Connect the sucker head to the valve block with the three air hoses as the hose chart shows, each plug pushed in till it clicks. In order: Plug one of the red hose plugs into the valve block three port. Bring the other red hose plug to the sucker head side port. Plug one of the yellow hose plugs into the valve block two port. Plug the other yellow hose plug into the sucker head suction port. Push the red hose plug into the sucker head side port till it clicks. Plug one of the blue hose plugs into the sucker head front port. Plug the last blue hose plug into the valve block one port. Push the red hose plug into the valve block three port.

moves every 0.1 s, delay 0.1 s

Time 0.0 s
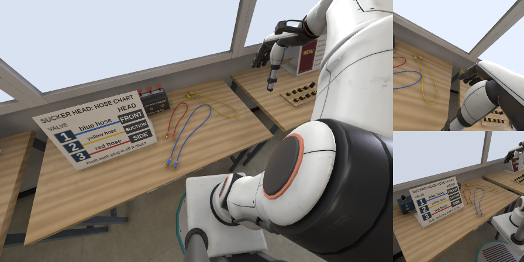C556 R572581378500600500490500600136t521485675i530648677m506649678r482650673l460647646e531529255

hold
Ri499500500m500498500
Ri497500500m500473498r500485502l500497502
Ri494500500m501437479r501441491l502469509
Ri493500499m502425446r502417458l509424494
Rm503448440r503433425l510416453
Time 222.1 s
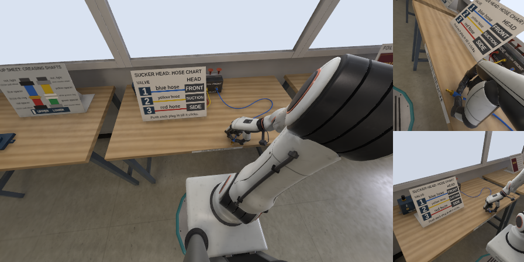C556 R557667348494600494423500564000t525554653i527580656m509564590r485561580l469560572e547529278

R500483500
R500482500
R500488500
hold
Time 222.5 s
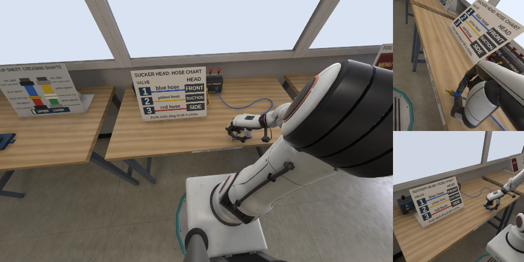C556 R557660348495600494423500564000t525554653i527580656m509564589r485561580l469560572e543528273

hold
hold
hold
B500502500
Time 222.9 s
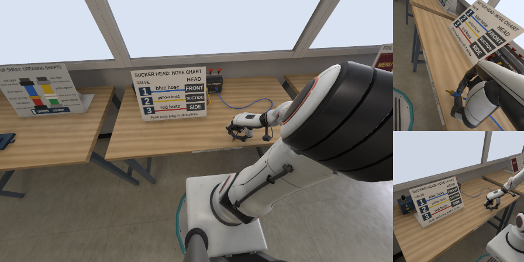C556 R557659348494600493423500564000t525554653i527580656m509564589r485561580l469560572e543528273

B500508500
B500516500
B500526500
B501534500
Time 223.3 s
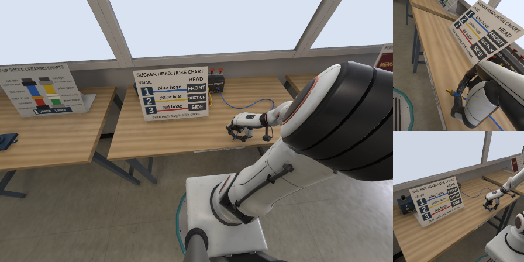C556 R557660348494600493423499564000t525554653i527580656m509564589r485561580l469560572e544528273

B501542500
B501548499
B500554499
B500560500
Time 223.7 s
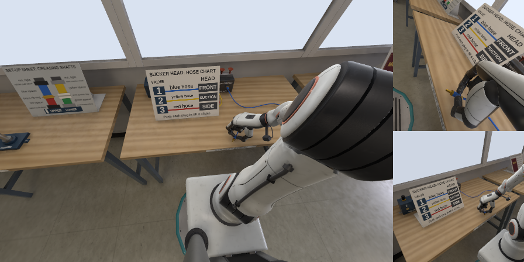C556 R557659348494600493423500564000t525554653i527580656m509564589r485561580l469560572e545528273

B500565500
B501567500
B501570499
B501570499
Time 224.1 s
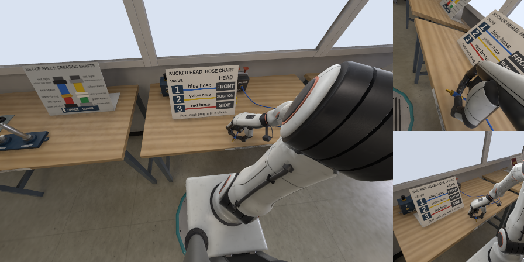C556 R557659348494600493423500564000t525554653i527580656m509564589r485561580l469560572e546528273

B501570500
B501569500
B500567499
B500563499
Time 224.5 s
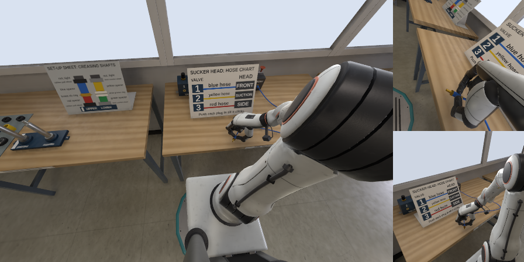C556 R557659348494600493423500564000t525554653i527580656m509564589r485561580l469560572e546528273

B501557500
B501551500
B501545500
B500538500
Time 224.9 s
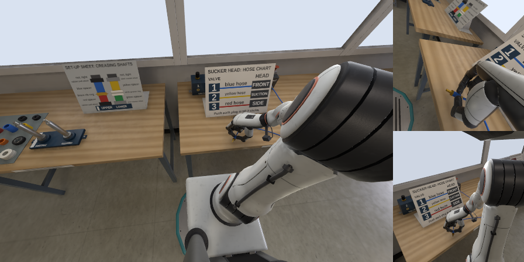C556 R558659348495600493423500564000t525554653i527580656m509564589r485561580l469560572e545528273

B500531500
B500522500
B500513500
Rt503514493
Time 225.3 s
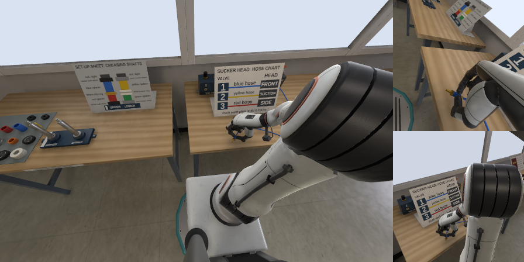C556 R558659348495600494423500564000t525554653i527580656m509564589r485561580l469560572e544528273

hold
hold
hold
hold
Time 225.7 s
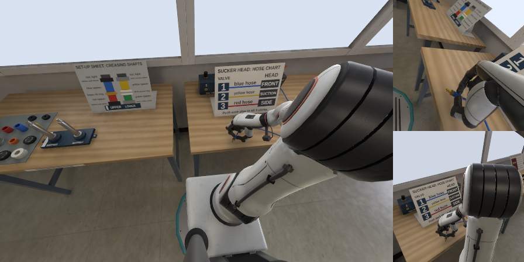C556 R557659348494600493423500564000t525553654i527580656m509564589r485561580l469560572e543528273

R493497507501502499500
R485494515502505498500
R476491522503507496500
R471489527503509495500
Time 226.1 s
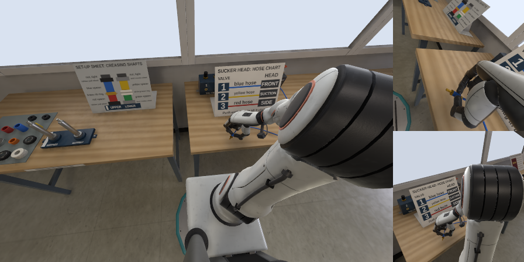C556 R553658352496600495426501568000t526553654i527580656m509564589r485561580l469560572e541528271

R468488529503512495500
R468488528504514496500
R471490524503515497500
R476492519502514498500
